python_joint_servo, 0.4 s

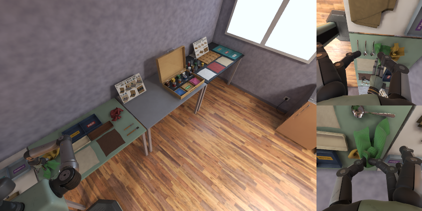R joints 81 15 -96 88 -69 -27 56, 598 -4 208, 36 8 -93, -22 98 0, 0, tips 0 -12 144, 23 77 145, 0 4 142, -23 78 145. L joints 115 50 -113 112 -73 17 -29, 498 238 352, 0 -14 -99, 100 0 0, 40, tips 0 30 145, 23 -103 129, 0 -28 147, -23 -102 129. Torso joints 894. Base. Camera -499 -491 1618, 49 -43 -76, -67 -74 -1
right.servo_j([1.412, 0.270, -1.682, 1.536, -1.205, -0.473, 0.979])
right.gripper.move(0.000)
right.move_thumb(0.000, -0.012, 0.144)
right.move_index(0.023, 0.077, 0.145)
right.move_middle(0.000, 0.004, 0.142)
right.move_ring(-0.023, 0.078, 0.145)
left.servo_j([2.001, 0.881, -1.981, 1.953, -1.278, 0.289, -0.501])
left.gripper.move(0.040)
left.move_thumb(0.000, 0.030, 0.145)
left.move_index(0.023, -0.103, 0.129)
left.move_middle(0.000, -0.028, 0.147)
left.move_ring(-0.023, -0.102, 0.129)
torso.move(0.894)
base.move(0.000, 0.000, 0.000)

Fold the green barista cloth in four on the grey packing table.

right.servo_j([1.572, 0.281, -1.696, 1.569, -1.259, -0.284, 0.967])
right.move_thumb(0.000, 0.005, 0.135)
right.move_middle(0.000, -0.017, 0.131)
right.move_ring(-0.023, 0.077, 0.146)
left.servo_j([1.999, 0.881, -1.981, 1.953, -1.277, 0.288, -0.501])
left.move_thumb(0.000, 0.029, 0.145)
left.move_ring(-0.023, -0.103, 0.129)
